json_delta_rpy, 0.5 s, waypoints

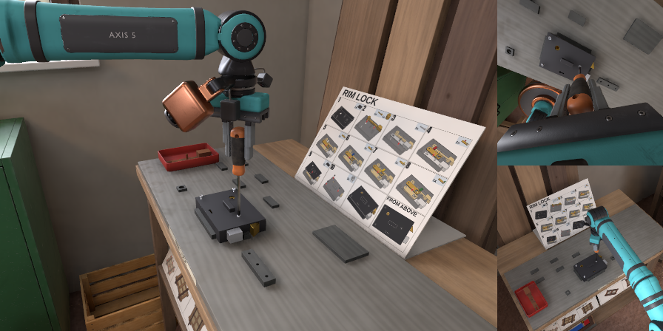R 718 -78 206, 0 0 -100, 66 -75 0, 33. Camera 464 -708 478, 37 84 -41, 92 -40 0

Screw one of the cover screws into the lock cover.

{"arm": {"position": {"x": -0.7, "y": -0.7, "z": -2.3}, "rotation": {"roll": 0.3, "pitch": -0.3, "yaw": -10.7}, "grip": 0.21}}
